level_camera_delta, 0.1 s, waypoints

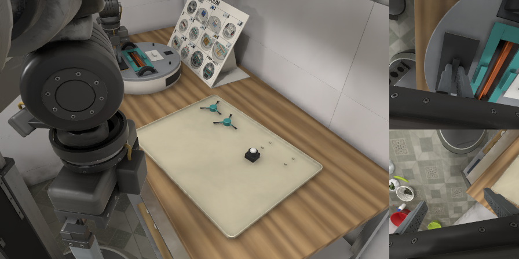R -96 332 220, 0 100 0, 16 0 99, 110. L -306 577 1112, 0 100 0, 90 0 44, 11. Base. Camera 668, 0 64 76, 100 0 0

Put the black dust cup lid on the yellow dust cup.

R500500500 L500508500500500500489 B500500500
